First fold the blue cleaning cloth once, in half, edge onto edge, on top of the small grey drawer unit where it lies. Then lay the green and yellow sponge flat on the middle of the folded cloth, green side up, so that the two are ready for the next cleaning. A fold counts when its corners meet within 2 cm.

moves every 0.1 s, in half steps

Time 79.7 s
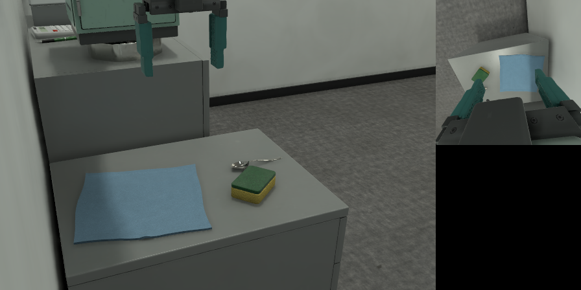C526 R486550414500600500407500463094e460448478

hold
R500502500500502500500
R497510497500506500500
R495522496502516501500
R492538494502526501500e499530486
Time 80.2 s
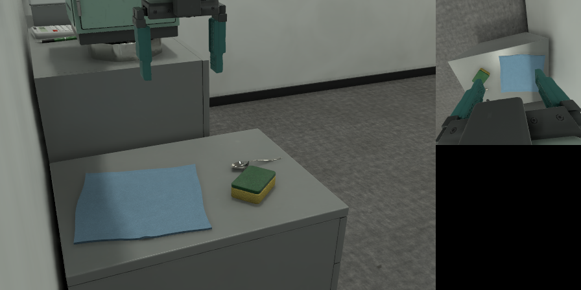C526 R485552413500600500405500468094e461449477

R491554492503536500500e495542481
R485568490504546501500e494554476
R481580492505556504500e495564475
R478592495505564504500e494572476
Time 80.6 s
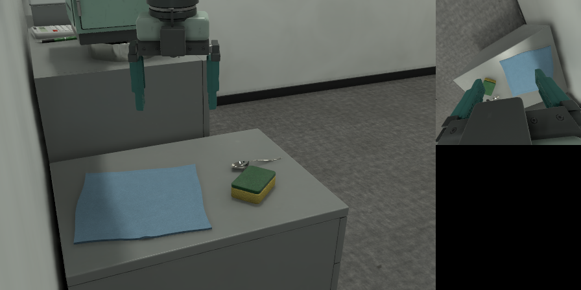C526 R482566412499600504400499500094e460461472

R474600497505568504500e491578477
R470608501503572505500e488586480
R471608507503572505500e487586484
R468612513505576507500e485590487
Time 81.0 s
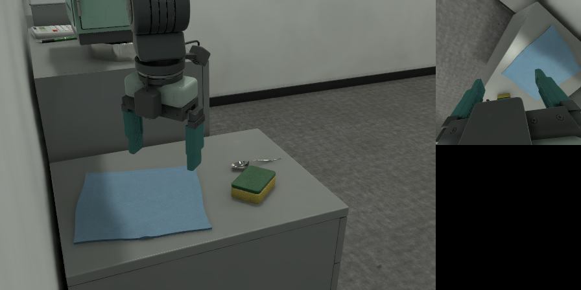C526 R477588412498600508413495549094e458478468

R467608517504574508500e484588492
R468604523504570508500e484584497
R470598524502566507500e483578502
R472584524502558507500e483568504
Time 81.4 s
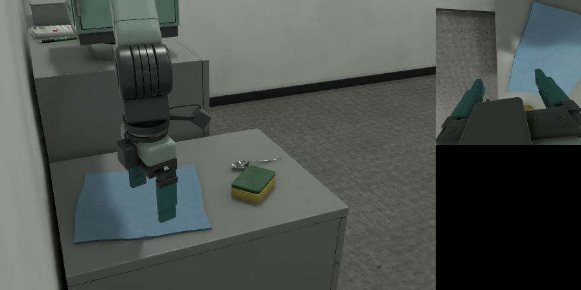C526 R470609416498599512449489585094e454496467

R474576525502554507500e485562506
R481560520501542506500e489548507
R483546517502532504500
R490530512500522503500
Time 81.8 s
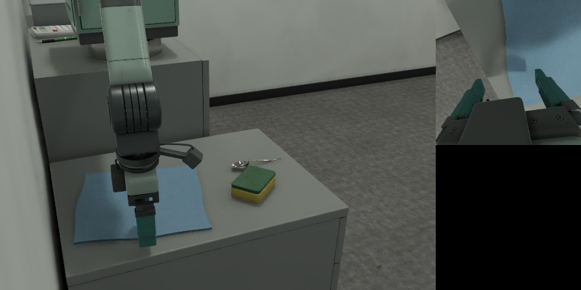C526 R465623421497599515479485597094e452508468

R495514506
R499506502500502500500
hold
R500500500
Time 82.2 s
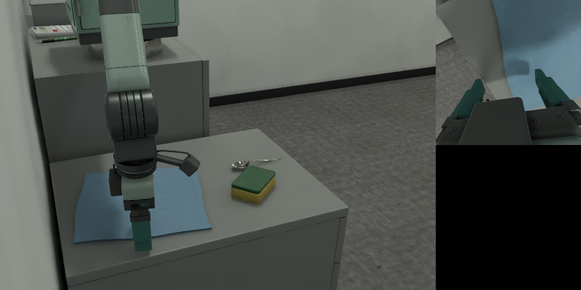C526 R465625421498599515484485598094e451509469

hold
R500500500500500500460
R500504500500500500460
R500506500500500500460
R502508501502500501460
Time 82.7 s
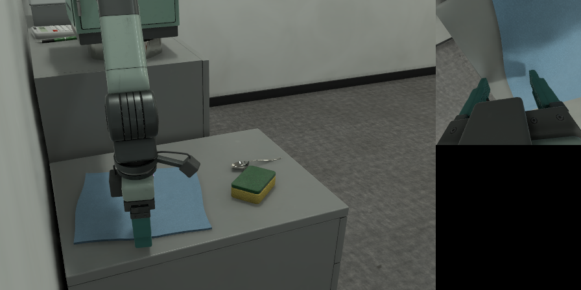C526 R465626421498599515484485598067e451510469

R502508501502500501460
R500508500500500500469
R500508500500500500500
R500508500
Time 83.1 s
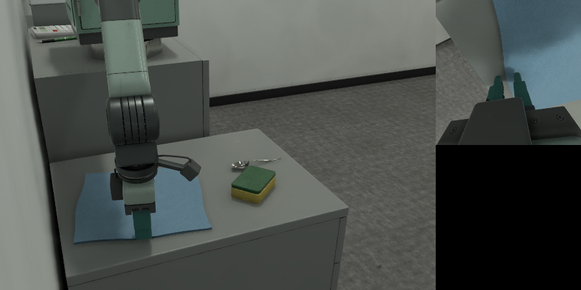C526 R465627422497599515484484597022e451513470

R500510500
R500510500
R499512502
R500512500
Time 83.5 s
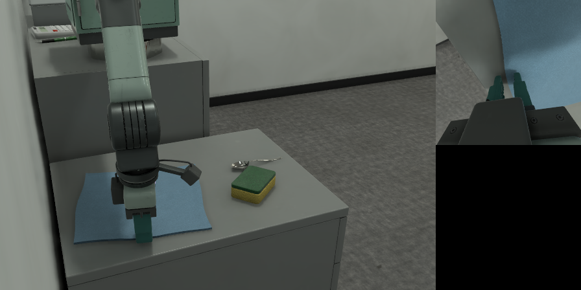C526 R465629422497599515484484597022e451516471

R500512500
R500512500
R500512500
R500500500
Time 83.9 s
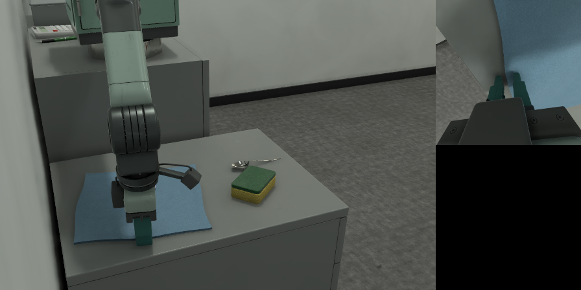C526 R465631422497599516484484597020e451519472

hold
hold
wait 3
R500502500
R500504500500500500493
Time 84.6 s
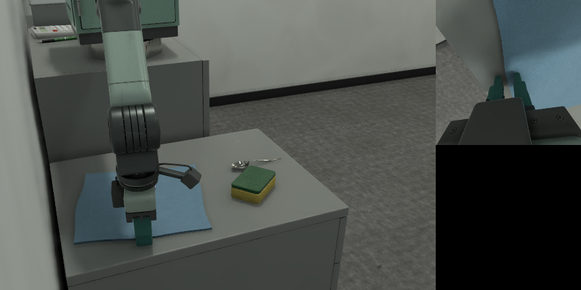C526 R465631422497599515484484597022e451519472

R500504503
R501502506500500500479
R499502507
R498502509
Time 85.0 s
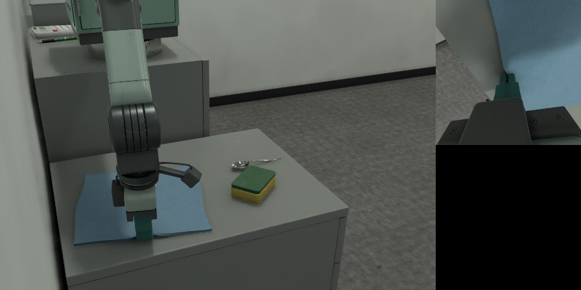C526 R465630422497599515484484597003e451517471

R497504510
R497506510
hold
hold
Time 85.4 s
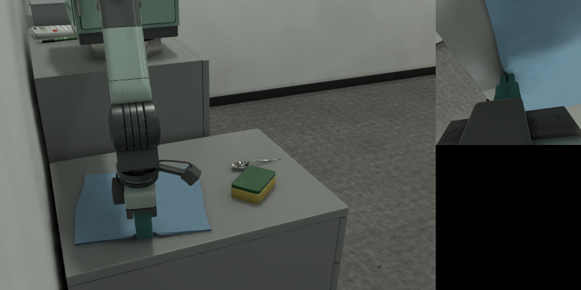C526 R465630423498599515484485598003e451515470

hold
R498500506487500497500
R496494507473500495500
R497484513465500495500
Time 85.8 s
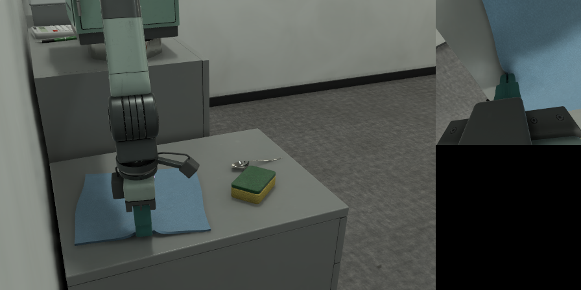C526 R465629424500600503484497599003e452506468

R496474517463500495500
R497470526461500494500
R495474535461500494500
R493480543463500495500
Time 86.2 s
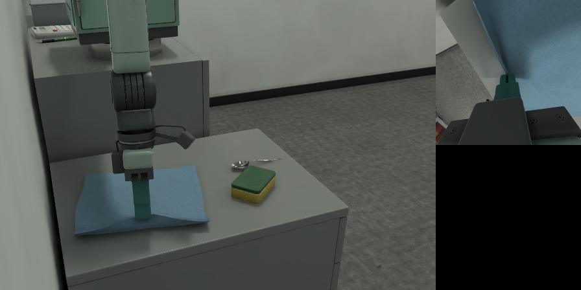C526 R463624430504597476484525596003e456490467

R490486549463500495500
R492494553461500494500
R492498553462500492500e528522510
R491498558473500495500e525526511
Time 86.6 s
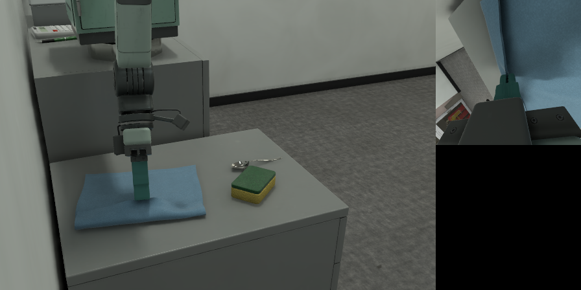C526 R462622442508587452486549586003e461489469

R490500562484500497500e519522508
R490500565493500499500
R489502566
R489502569
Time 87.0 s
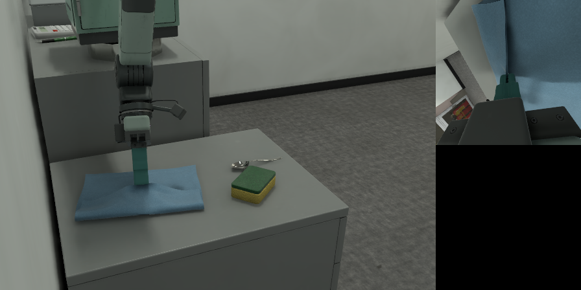C526 R459622455509585448486553584003e464493470

R488502573
R488500573503500500500
R488502573504500501500e512518507
R489504572509500502500e512516507
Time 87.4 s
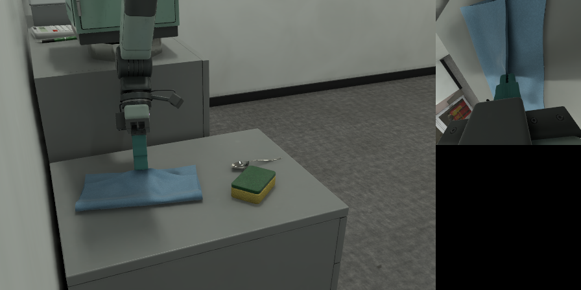C526 R457622471508586450486551585003e466496471

R489508566514500502500e506510505
R491512558519500503500e500504500
R493512546519500503500
R494510529517500504500
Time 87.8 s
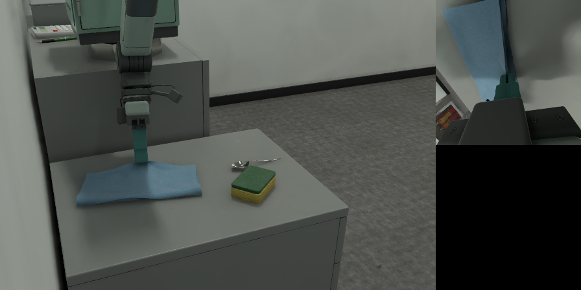C526 R455625482507592461485540591003e466498472

R496510517517500504500
R499506507512500502500
R500502503
hold
hold
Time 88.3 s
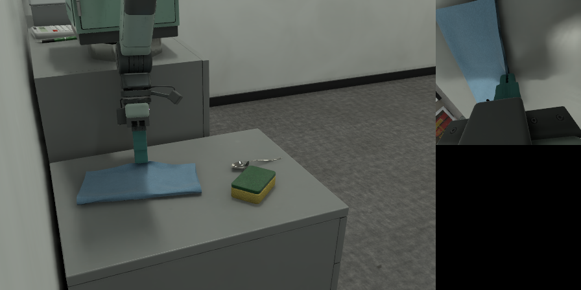C526 R455626484506594467485534593003e465497471

R500498500502500501520
R500496500
hold
hold
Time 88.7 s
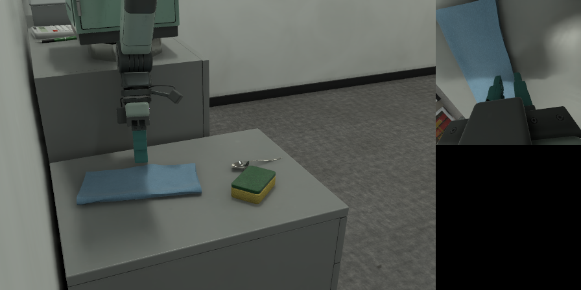C526 R455625484505594467485533593023e465496471

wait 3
R501480506
R503460513500498500505
R516452508502492501500
R533458501503486503514
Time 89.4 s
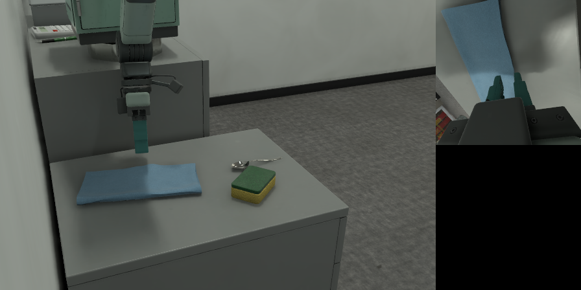C526 R456619485506594468482533593026e467490471

R549470491507478504500
R555484484510472506510e545452524
R562490476511468509500
R566492477511466509509
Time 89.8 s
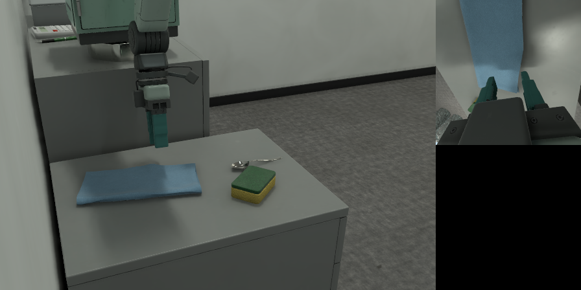C526 R467614482507597475464526590047e476480476

R567490475512466507500
R566490477510468506510
R567490475509468508500
R570492475509466508509
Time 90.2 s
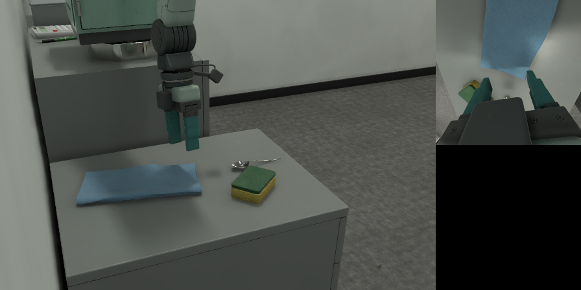C526 R481612477507598484442517580066e483473482

R566490474512468507500
R567490475512468507510
R560492478510468506500
R554496482510468506509
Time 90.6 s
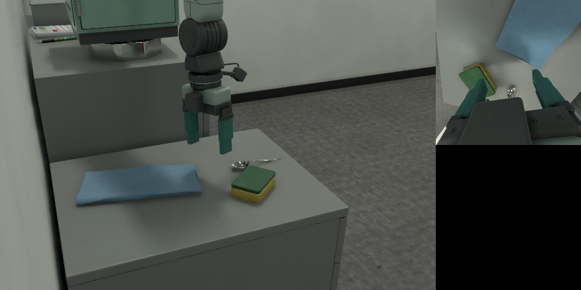C526 R495610472504600493424508565085e487471485

R547498484509466508500
R544500485509468508500
R559506476506480505500
R574512468
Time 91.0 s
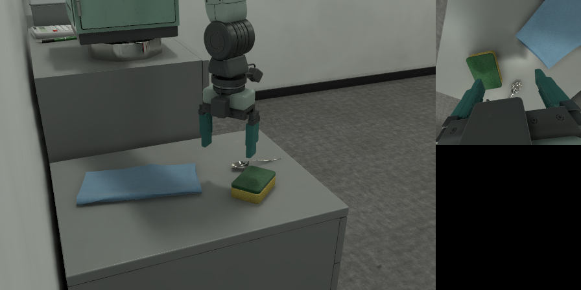C526 R506611468500600500412500548094e489474486

R570516472
R554516480
R527512489
hold
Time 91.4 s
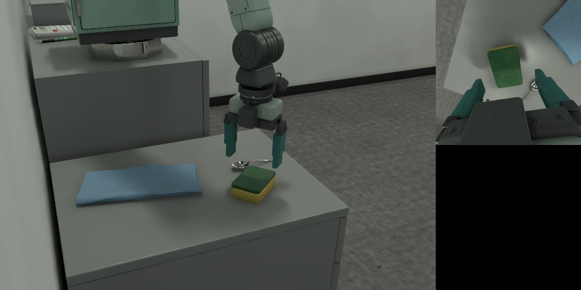C526 R517614464499600500412499548094e492481488

hold
hold
R501514498
R501532498500500500494
R500552497
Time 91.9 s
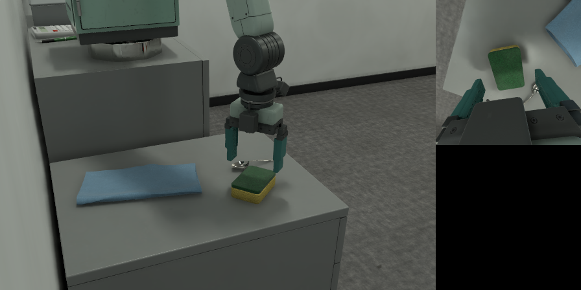C526 R517617463500600500412500548093e492484488

R500560497500500500493
R498554499
R501540498
R501520498
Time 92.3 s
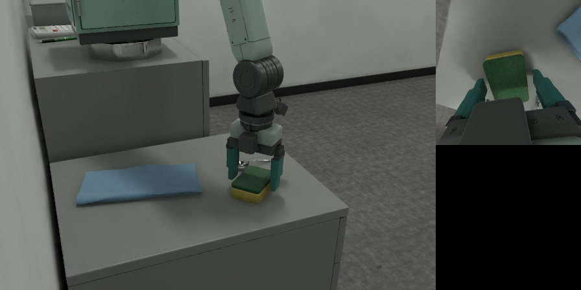C526 R517627463499600500412499548086e492495488

hold
hold
R500500500500500500470
hold
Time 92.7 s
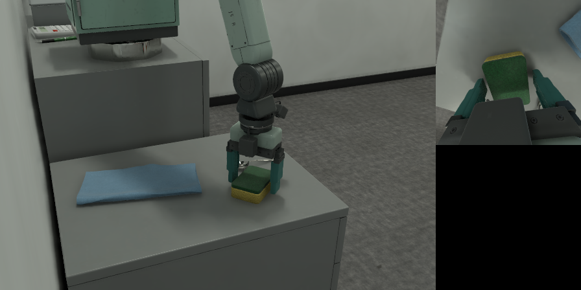C526 R517628463499600500412500548086e492496488

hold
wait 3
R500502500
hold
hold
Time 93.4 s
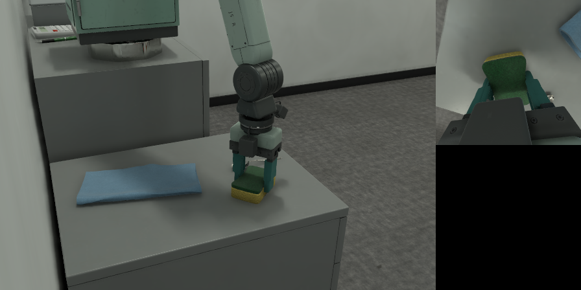C526 R517628463499600500412500548058e492496488

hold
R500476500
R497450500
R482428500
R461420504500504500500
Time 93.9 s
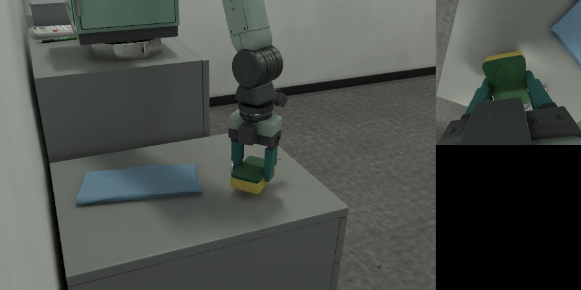C526 R516620463500600500412500548063e492487488

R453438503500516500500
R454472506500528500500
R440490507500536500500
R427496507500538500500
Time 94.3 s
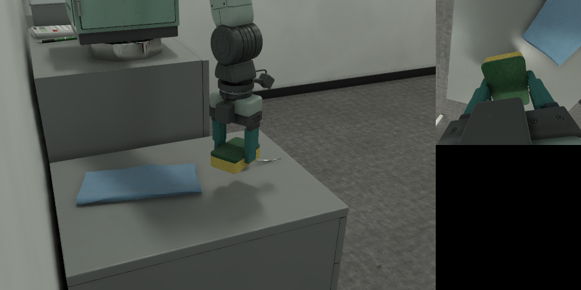C526 R505611464500600499422500562065e488475485

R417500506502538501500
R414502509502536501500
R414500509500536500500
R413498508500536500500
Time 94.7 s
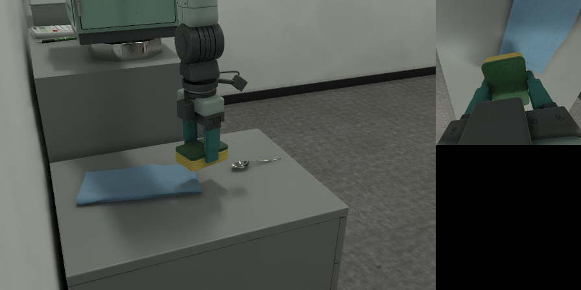C526 R487611466500600500441500581058e479472479

R414500506500536500500
R415502508500536500500
R420502509500538500500
R430504506500536500500
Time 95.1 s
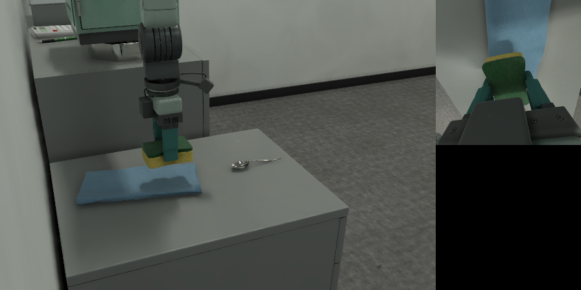C526 R469611467500600500466500594057e466471472

R438514506502530501500
R445530506502526501500
R461550504
R475562502500504500500e482562487
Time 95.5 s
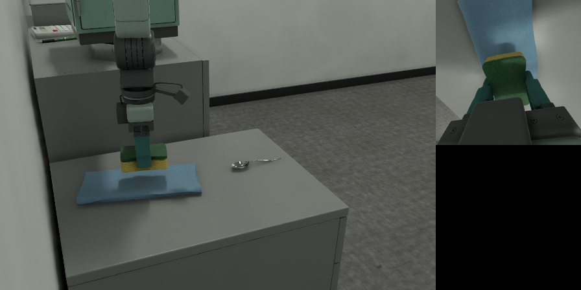C526 R458617468500600500483500599057e457477468

R487556503e492556494
R497538500e498538499
R501520498e500522500
R500508500e500508500
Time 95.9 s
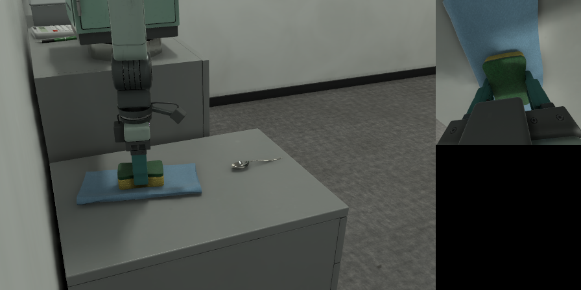C526 R457626469500600500483500598057e456486467

Re500502500
hold
R500500500498500499521
hold
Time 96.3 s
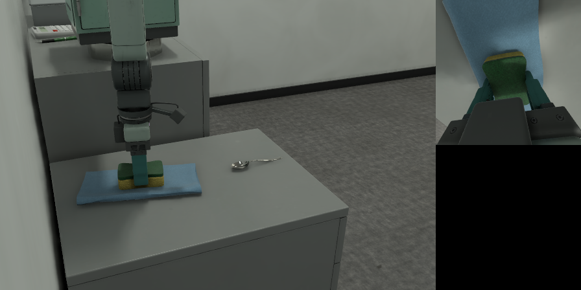C526 R457626469500600500483500599057e455486467

hold
hold
hold
hold
R500496500
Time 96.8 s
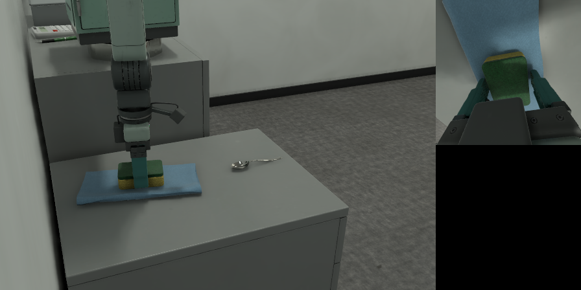C526 R457626469500600500483500598079e455486467

R500482500
R500460500500500500504
R500436500
R498416499500500500512
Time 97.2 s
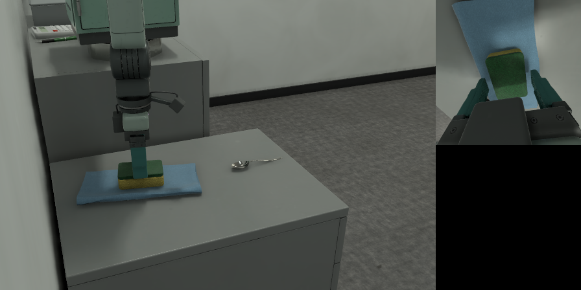C526 R457618469500600499483501598083e455478467

R500410500
R500412500502500501504
R500430500
R500448500
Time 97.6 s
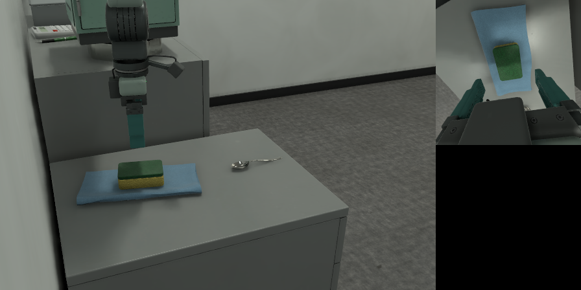C526 R457601469500600500483500598094e455460471

R500474500
hold
hold
hold
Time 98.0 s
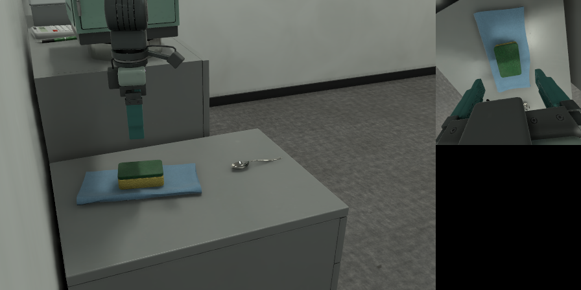C526 R457597469500600500483500599094e455457472

hold
hold
hold
hold
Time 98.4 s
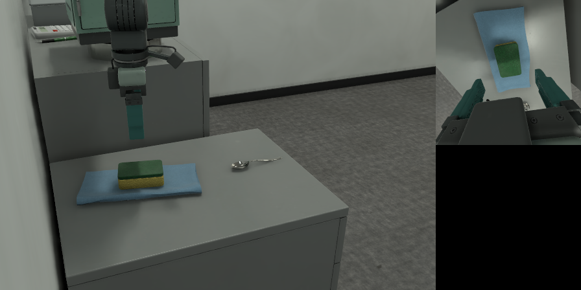C526 R457597469500600500483500599094e455457472

hold
hold
hold
hold
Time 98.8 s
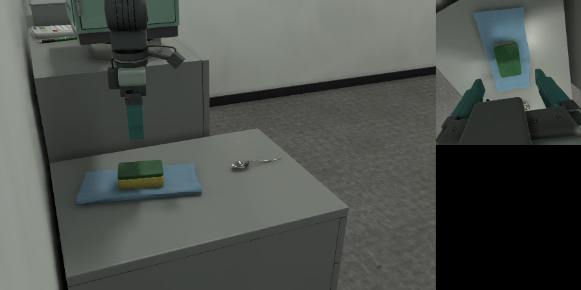C526 R457597469500600500483500599094e455457472

done
